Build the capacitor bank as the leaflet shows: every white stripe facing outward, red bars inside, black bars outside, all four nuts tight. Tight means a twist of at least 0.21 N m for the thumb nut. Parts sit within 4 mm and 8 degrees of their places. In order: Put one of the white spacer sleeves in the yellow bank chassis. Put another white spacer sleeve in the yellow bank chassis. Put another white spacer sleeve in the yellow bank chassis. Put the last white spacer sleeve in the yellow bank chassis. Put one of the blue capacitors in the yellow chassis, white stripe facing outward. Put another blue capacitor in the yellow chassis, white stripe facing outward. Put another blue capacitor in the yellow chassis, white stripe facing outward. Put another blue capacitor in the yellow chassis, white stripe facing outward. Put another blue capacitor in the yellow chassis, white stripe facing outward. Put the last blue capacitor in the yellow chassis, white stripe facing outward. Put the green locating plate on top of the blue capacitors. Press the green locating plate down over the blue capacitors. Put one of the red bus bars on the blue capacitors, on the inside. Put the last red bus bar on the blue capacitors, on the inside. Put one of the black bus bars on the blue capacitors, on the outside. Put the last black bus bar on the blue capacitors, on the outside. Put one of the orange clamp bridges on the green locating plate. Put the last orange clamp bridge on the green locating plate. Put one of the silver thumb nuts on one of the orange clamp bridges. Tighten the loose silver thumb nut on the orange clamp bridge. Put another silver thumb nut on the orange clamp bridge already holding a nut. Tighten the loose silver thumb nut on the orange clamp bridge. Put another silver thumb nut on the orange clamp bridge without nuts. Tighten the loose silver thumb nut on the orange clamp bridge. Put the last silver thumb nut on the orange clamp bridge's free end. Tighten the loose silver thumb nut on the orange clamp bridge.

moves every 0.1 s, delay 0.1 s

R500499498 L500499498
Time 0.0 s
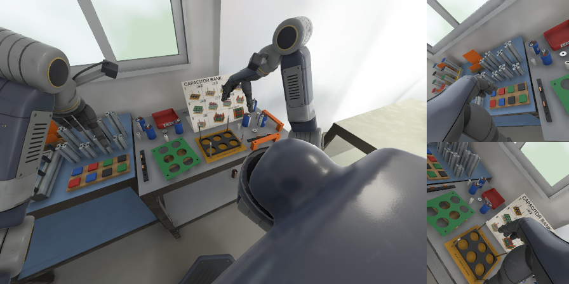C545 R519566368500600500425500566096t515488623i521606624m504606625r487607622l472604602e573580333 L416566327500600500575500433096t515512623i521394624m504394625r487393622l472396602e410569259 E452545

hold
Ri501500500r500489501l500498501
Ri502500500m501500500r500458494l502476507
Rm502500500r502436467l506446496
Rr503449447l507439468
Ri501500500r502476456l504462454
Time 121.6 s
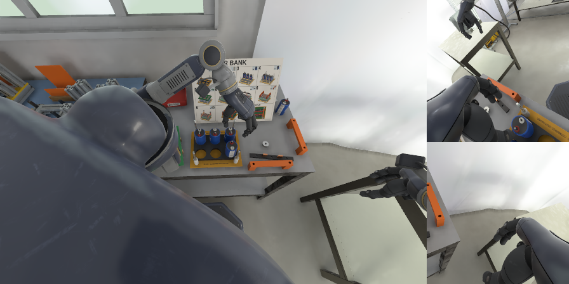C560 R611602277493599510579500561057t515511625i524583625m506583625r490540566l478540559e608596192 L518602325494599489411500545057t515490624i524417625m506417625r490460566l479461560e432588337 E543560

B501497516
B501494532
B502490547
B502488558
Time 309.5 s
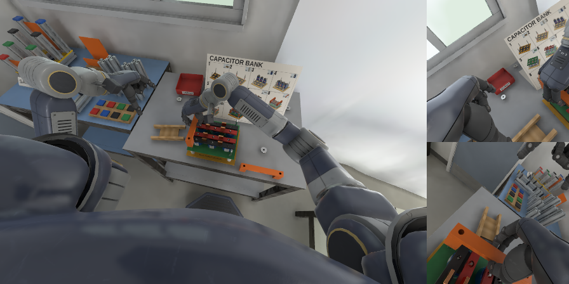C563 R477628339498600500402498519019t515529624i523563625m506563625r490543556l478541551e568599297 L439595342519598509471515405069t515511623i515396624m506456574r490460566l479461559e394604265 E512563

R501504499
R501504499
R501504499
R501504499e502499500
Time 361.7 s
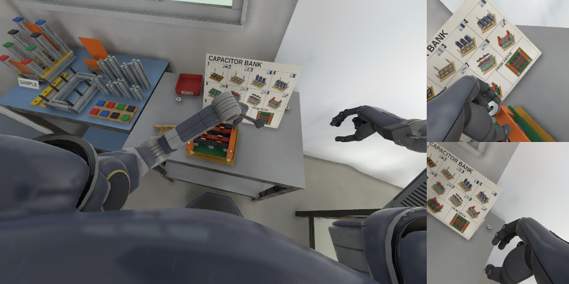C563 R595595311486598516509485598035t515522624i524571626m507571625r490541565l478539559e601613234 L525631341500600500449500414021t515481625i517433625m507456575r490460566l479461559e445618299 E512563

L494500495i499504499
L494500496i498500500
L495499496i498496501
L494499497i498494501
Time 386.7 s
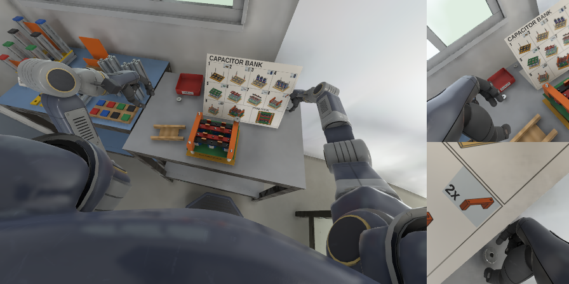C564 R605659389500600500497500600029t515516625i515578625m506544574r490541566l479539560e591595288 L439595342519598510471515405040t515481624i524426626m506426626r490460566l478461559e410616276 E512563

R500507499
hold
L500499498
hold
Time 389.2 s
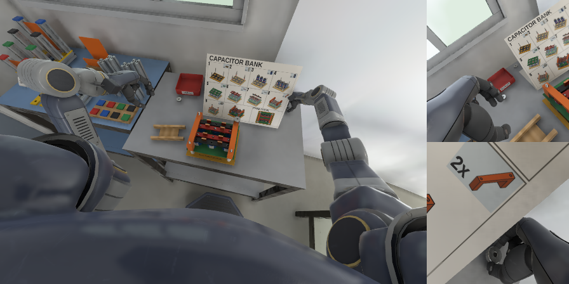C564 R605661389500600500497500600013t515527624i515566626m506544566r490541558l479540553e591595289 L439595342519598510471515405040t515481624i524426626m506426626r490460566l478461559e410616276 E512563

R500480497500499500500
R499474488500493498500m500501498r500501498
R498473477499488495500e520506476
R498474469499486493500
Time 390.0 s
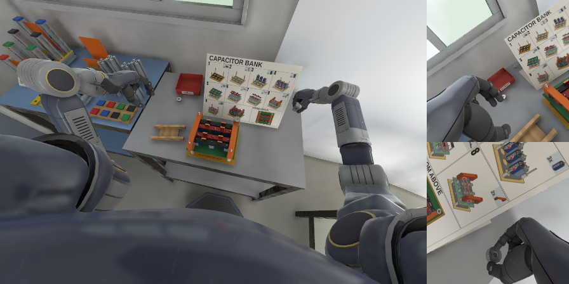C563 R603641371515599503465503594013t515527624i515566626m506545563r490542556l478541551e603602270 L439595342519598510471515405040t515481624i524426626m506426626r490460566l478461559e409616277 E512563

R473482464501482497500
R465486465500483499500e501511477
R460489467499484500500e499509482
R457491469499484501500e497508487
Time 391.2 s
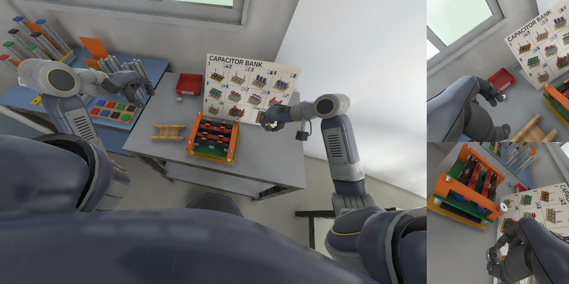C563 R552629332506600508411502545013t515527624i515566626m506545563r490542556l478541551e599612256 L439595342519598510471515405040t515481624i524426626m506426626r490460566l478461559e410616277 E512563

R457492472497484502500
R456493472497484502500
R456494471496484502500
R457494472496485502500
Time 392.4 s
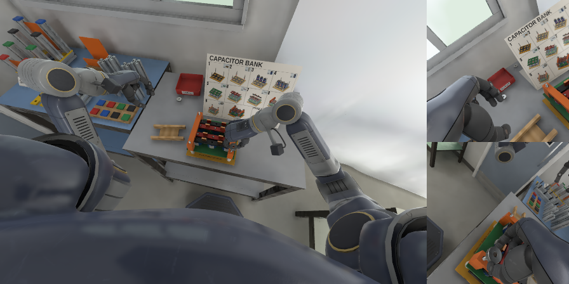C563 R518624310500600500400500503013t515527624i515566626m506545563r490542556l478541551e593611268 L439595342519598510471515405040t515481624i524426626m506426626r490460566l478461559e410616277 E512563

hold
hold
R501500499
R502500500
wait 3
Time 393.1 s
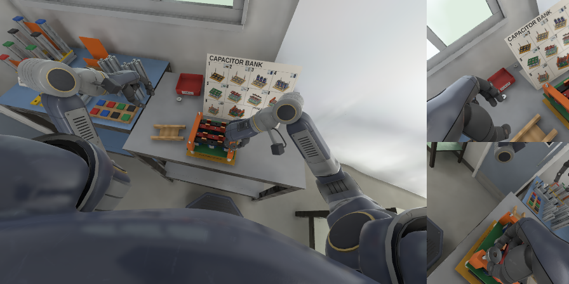C563 R518624310500600500400500503013t515527624i515566626m506545563r490542556l478541551e593612268 L439595342519598510471515405040t515481624i524426626m506426626r490460566l478461559e410616277 E512563

R500501499
R499503499499500500500
R499504499498500501500e501499500
R500505499498500501500
R500505500498500501500t500515496i503484495r499501499l500501499
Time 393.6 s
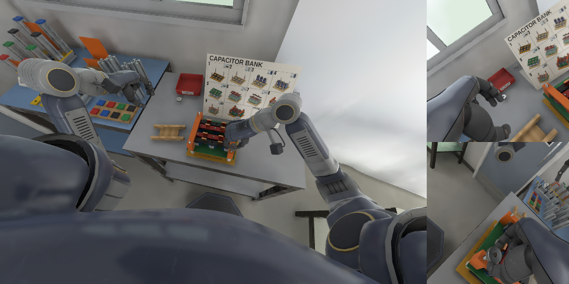C563 R518625310499600498400499503013t515527624i515566626m506545563r490542556l478541551e593612268 L439595342519598510471515405040t515481624i524426626m506426626r490460566l478461559e410616277 E512563

R500505500498500501500
R500505499
R500504499
R500504499500500500500
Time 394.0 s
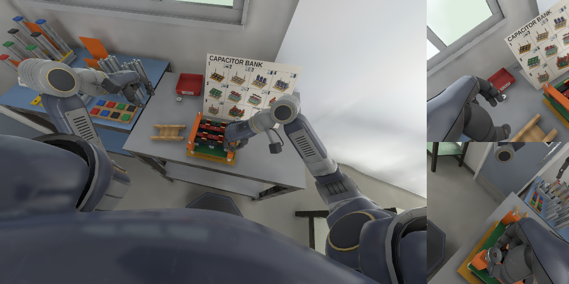C563 R518628310498600496400499503013t514527624i516566626m506545563r489543556l478542551e592613267 L439595342519598510471515405040t515481624i524426626m506426626r490460566l478461559e410616277 E512563

R500504499
R501504499
R500504499
R500505499
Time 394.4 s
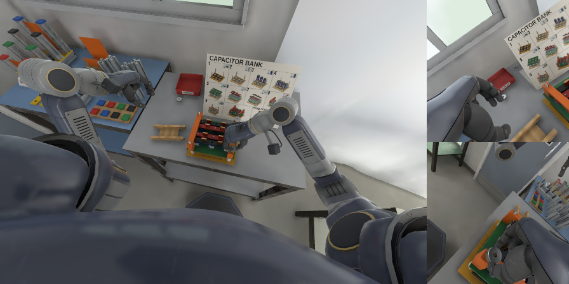C563 R517630311498600496400498503013t514527624i516566626m506545563r489543556l478542551e592613266 L439595342519598510471515405040t515481624i524426626m506426626r490460566l478461559e410616277 E512563

R501505499
R501503499t503514496
hold
hold
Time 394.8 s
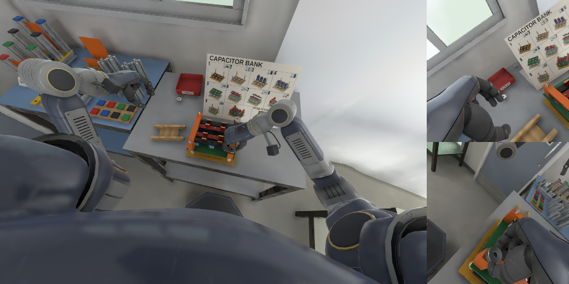C563 R517631311498600496400498503014t514527624i515566626m506545563r489543556l478542551e592614265 L439595342519598510471515405040t515481624i524426626m506426626r490460566l478461559e410616277 E512563

Rt502511498i501488497
Rt500504499i500496499
Rt500499500i500501500
Rt500498500i500502500
Rt500497500i500503500
Rt500496500i500504500
Rt500495500i500506499m500499505r500498504l501498504
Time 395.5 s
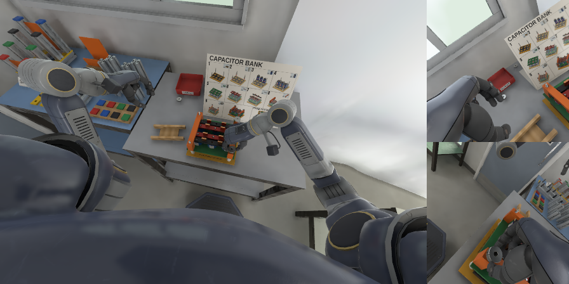C563 R517632311498600496400499503018t514525624i515569626m506545563r489543556l478542551e592614265 L439595342519598510471515405040t515481624i524426626m506426626r490460566l478461559e410616277 E512563

Rt501496500m500498507r500499503l500499503
Ri500502500m500498508r500498507l501498506
Rm500500506r500499504
R501499498m500501504l500500502
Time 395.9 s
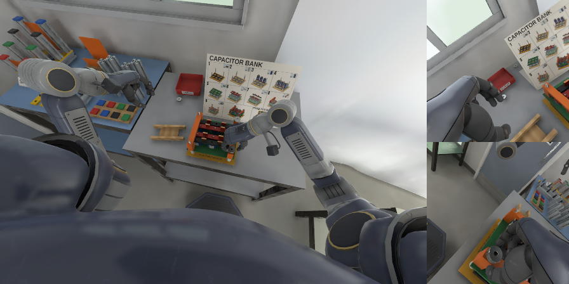C563 R517632311498600496400499503023t515520624i515574625m506543571r490541561l478540555e592614265 L439595342519598510471515405040t515481624i524426626m506426626r490460566l478461559e410616277 E512563

R502498498501500500500r500500502l500500502
R504498497503500499500
R505497497504500498500m500500501r500500502l501499503
R505498498r500500502l501500501
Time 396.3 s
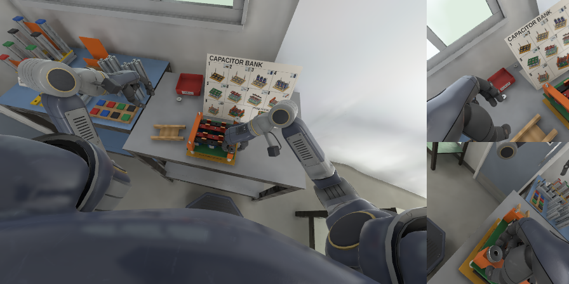C563 R519631310499600498400500503024t515520624i515574626m506544573r490541564l478539558e592614264 L439595342519598510471515405040t515481624i524426626m506426626r490460566l478461559e410616277 E512563

R505499501l501500501
R505500503r500500501
R506500503i500497499
R507500503i499495499
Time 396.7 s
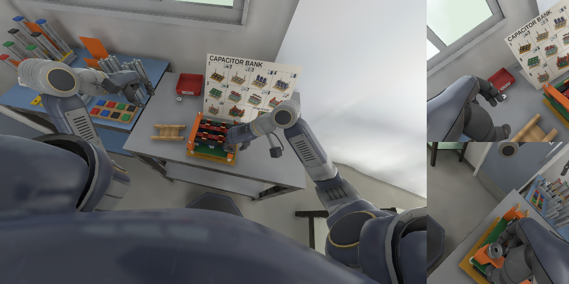C563 R520631311500600500400500502026t515520624i515578626m506544574r490540565l479539559e593614264 L439595342519598510471515405040t515481624i524426626m506426626r490460566l478461559e410616277 E512563

R507500504
R507500504i500491499
R507500503i501490499
R508500502i501489499
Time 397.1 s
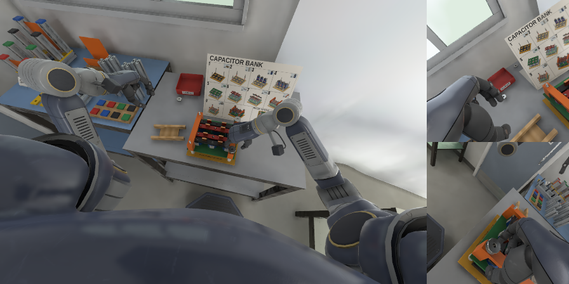C563 R522631313500600499400500503027t515520624i514580625m506544574r490540565l479539559e594613264 L439595342519598510471515405040t515481624i524426626m506426626r490460566l478461559e410616277 E512563

R508499501i502488499
R508499499i502487499
R508500498i503487498
R508500496i503487498
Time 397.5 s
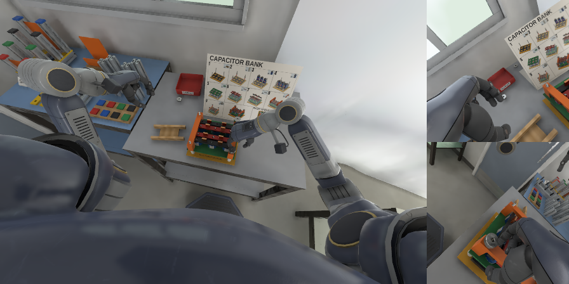C564 R524631314500600500400500504025t515520624i513577625m507544574r490540565l479539559e594613263 L439595342519598509471515405040t515481624i524426626m506426626r490460566l478461559e410616276 E512563

R506499494i502492499
R504499493i501496500
R503499493i501499500
R503499493i501502501
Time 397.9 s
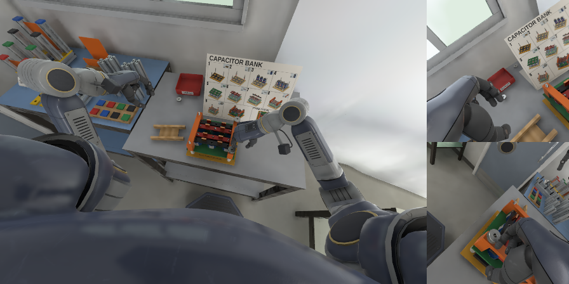C564 R527631313500600500400500503020t515520624i515566624m507544574r490540565l479539559e594614261 L439595342519598510471515405040t515481624i524426626m506426626r490460566l478461559e410616276 E512563

R502500492i501503501
R500500491i500505501
R499500491i500506501
R498500492i500507501
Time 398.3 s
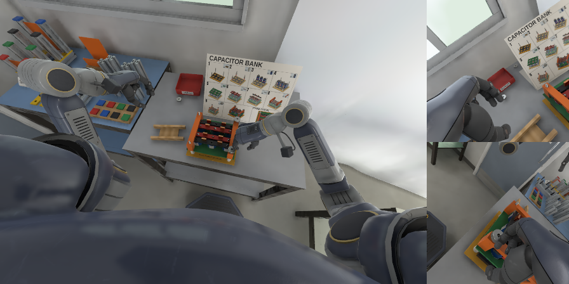C563 R527631311500600500400500503020t515520624i516567625m507544574r490540565l479539559e594615259 L439595342519598510471515405040t515481624i524426626m506426626r490460566l478461559e410616277 E512563

R497500492i500508501
R496500492i500510501
R495500493i499511501
R494500494i499512501
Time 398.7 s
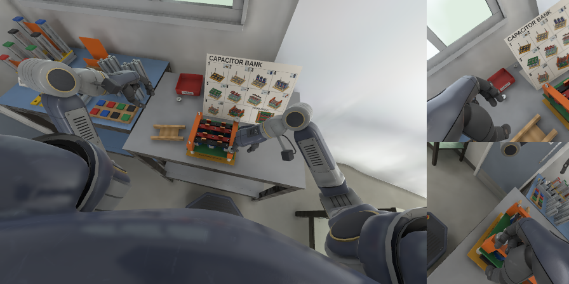C563 R527631308500600500400500503020t515520624i516567625m507544574r490540565l479539559e594616257 L439595342519598510471515405040t515481624i524426626m506426626r490460566l478461559e409616277 E512563

R494500494i499513501
R493500495i498515501e501499500
R492500496i498516501
R491500498i498516501
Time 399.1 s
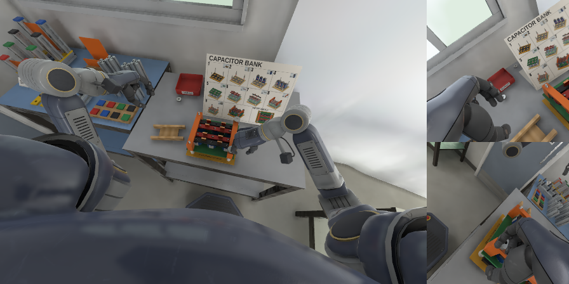C563 R525631306501600499400501503022t515520624i516570625m507544574r490540565l479539559e593616257 L439595342519598510471515405040t515481624i524426626m506426626r490460566l478461559e409616277 E512563

R491500500
R493499502i498508500
R494499502i498502500
R495499501i499493500
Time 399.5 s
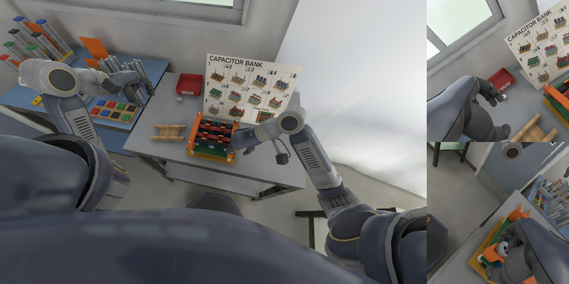C563 R522631306500600499400500503029t515520624i514585626m506544574r490540565l479539559e593616259 L439595342519598509471515405040t515481624i524426626m506426626r490460566l478461559e410616277 E512563

R496499501i501490500
R497499502i501491500
R498500504i501493499
R500500506i501493499
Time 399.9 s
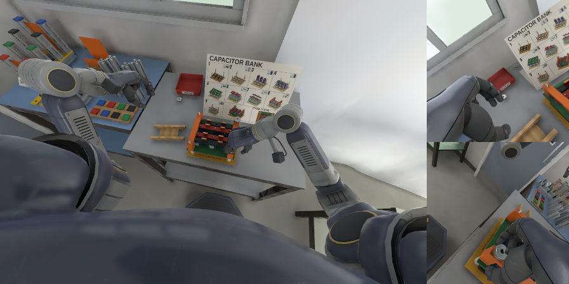C563 R521631308500600499400500503026t515520624i515578626m506544574r490540565l479539559e593615261 L439595342519598510471515405040t515481624i524426626m506426626r490460566l478461559e410616277 E512563

R501500506
R503500506i500494499
R504500507i499493499
R505500507
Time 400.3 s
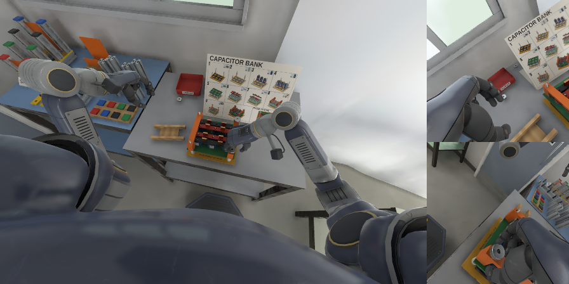C563 R520631310500600499400500502026t515520624i516578625m506544574r490540565l479539559e593614263 L439595342519598510471515405040t515481624i524426626m506426626r490460566l478461559e410616277 E512563

R506500506i499491499
R507500504i500490499
R508500503i501489499
R508500502i502488499
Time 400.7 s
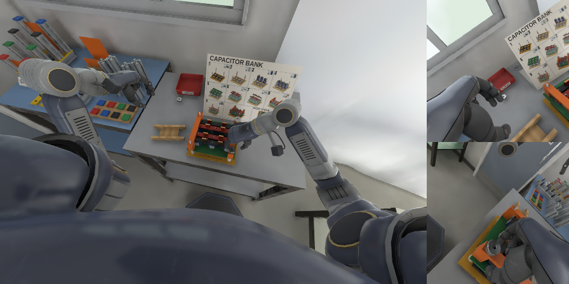C563 R521631312500600499400500503026t515520624i513578625m507544574r490540566l479539559e594614264 L439596342519598510471515405040t515481624i524426626m506426626r490460566l478461559e410616277 E512563

R508500501i502487499
R509500500i502486498
R510500499i503485498
R509500496
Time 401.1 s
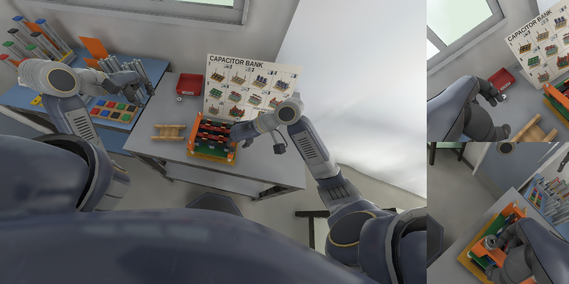C564 R524631314500600500400500504024t515520624i514574625m507544574r490540565l479539559e594613263 L439596342519598509471515405040t515481624i524426626m506426626r490460566l478461559e410616276 E512563

R507499494i503488498
R505499494i501497500
R504499493i501501501
R503500494i499507501
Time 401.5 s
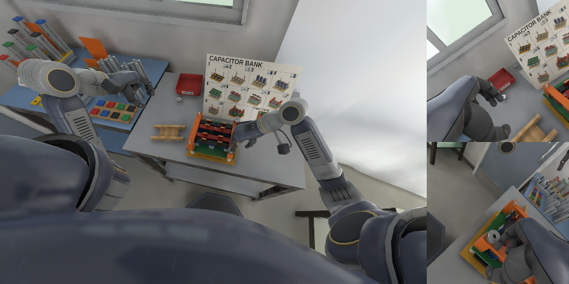C563 R526631313500600500400500503019t515520624i516564624m507544574r490540566l479539559e594614261 L439595342519598510471515405040t515481624i524426626m506426626r490460566l478461559e410616276 E512563

R502500493i499508501
R501501492i499509501
R500501491i500509501
R499501491i500510501
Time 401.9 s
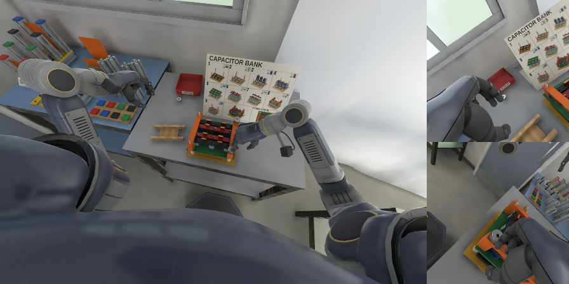C564 R527631311500600500400500503020t515520624i515567624m507544574r490540566l479539559e594615259 L439595342519598510471515405040t515481624i524426626m506426626r490460566l478461559e410616276 E512563

R497501491i500511502
R496501492i500512502
R496501492i500513502
R496501494i500514501
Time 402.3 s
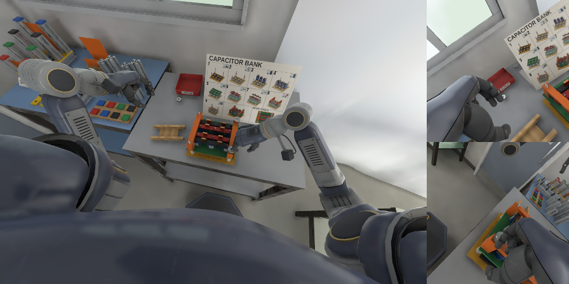C563 R527631309500600500400500503021t515520624i516568625m507544574r490540566l479539559e593616257 L439595342519598510471515405040t515481624i524426626m506426626r490460566l478461559e409616277 E512563

Ri499515501
Ri499515501
Ri498516501
Ri498517501
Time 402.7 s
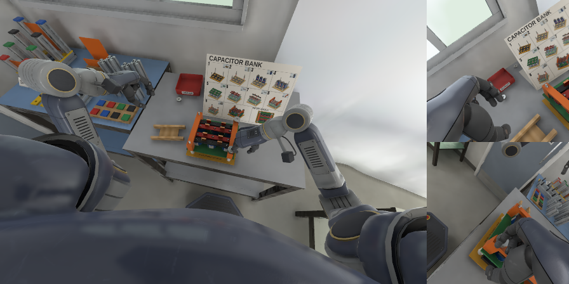C563 R527631308500600500400500503022t515520624i516569625m507544574r490540565l479539559e593616257 L439595342519598510471515405040t515481624i524426626m506426626r490460566l478461559e409616277 E512563

R496501499i498518500
R494501498
R492501496i498519500
R491501495
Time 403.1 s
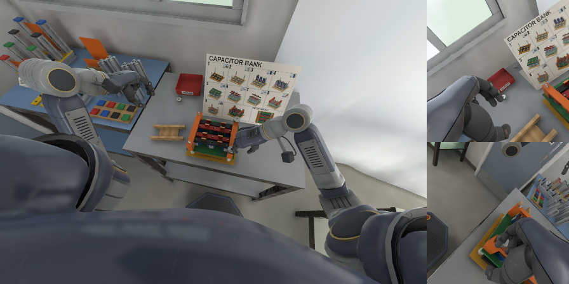C563 R527631307500600500400500503022t515520624i516570625m507544574r490540566l479539559e593616257 L439595342519598510471515405040t515481624i524426626m506426626r490460566l478461559e409616277 E512563

R490501497i497520501
R491501500i497516500
R493500500
R495500500i499496500
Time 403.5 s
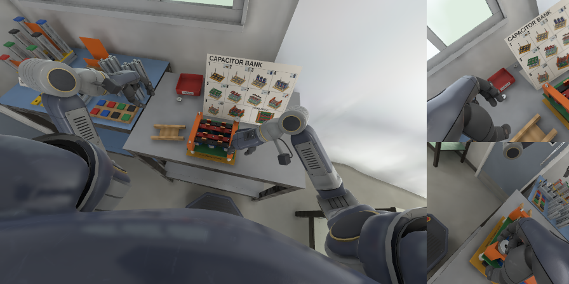C563 R524631306500600499400500503032t515520624i514589626m506544574r490540566l479539559e593617257 L439595342519598510471515405040t515481624i524426626m506426626r490460566l478461559e410616277 E512563

R495499500i501487500
R496499501i501486500
R497499502i501490500
R497500504i501492499
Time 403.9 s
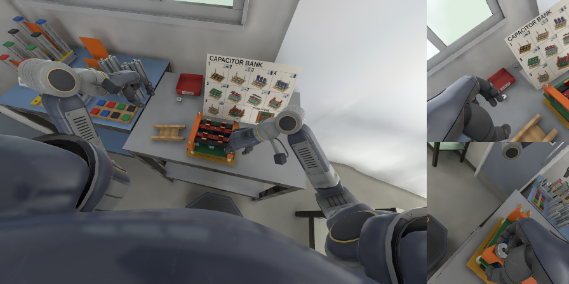C563 R522631307500600499400500503027t515520624i514579626m506544574r490540566l479539559e592616259 L439595342519598510471515405040t515481624i524426626m506426626r490460566l478461559e410616277 E512563

R498500505i501493499
R500500506i500494499
R501500507i500495500
R502500507
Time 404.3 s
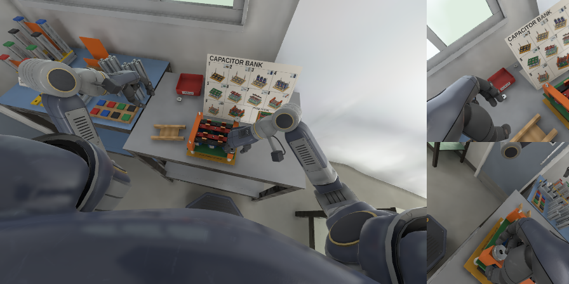C563 R520631309500600499400500502025t515520624i516576625m506544574r490540566l479539559e592615262 L439595342519598510471515405040t515481624i524426626m506426626r490460566l478461559e410616277 E512563

R504500507i499494499
R505500507i499492499
R506501506
R507501505i500490499e505496502
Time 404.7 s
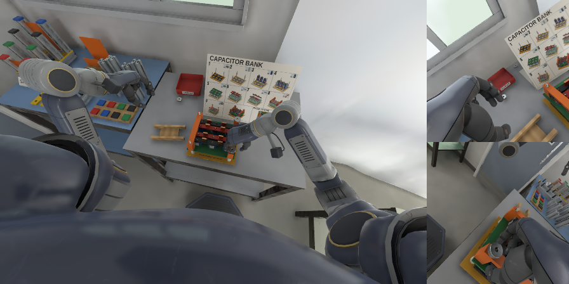C563 R521631311500600499400500502026t515520624i514578626m506544574r490540566l479539559e592615263 L439595342519598510471515405040t515481624i524426626m506426626r490460566l478461559e410616277 E512563

R508500504i501489499
R508500503i501488499
R508500502i502487498
R509500500i502486498
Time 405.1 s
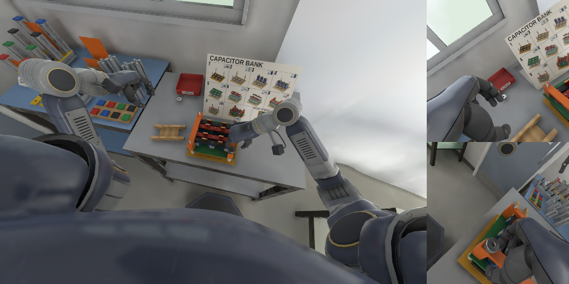C564 R522631313500600500400500503025t515520624i513577626m507544574r490540566l479539559e594613264 L439595342519598510471515405040t515481624i524426626m506426626r490460566l478461559e410616276 E512563

R509500499i503487498
R508500497i503487498
R508500494
R507500494i501498500
